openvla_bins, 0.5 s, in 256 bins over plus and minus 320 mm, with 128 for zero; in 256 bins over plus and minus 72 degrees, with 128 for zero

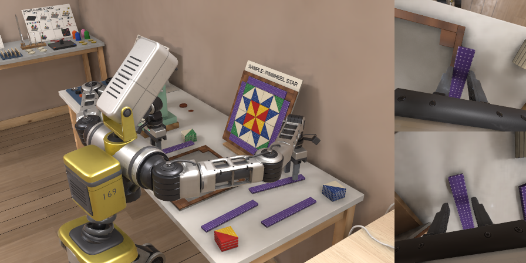R 353 156 1499, 4 89 45, 35 41 -84, 44. L -168 83 1643, 2 89 45, -54 -37 76, 29. Base. Camera 1658, -4 -89 -46

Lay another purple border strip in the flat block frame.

128 128 128 128 128 128 102 140 135 121 128 128 129 54 128 128 128
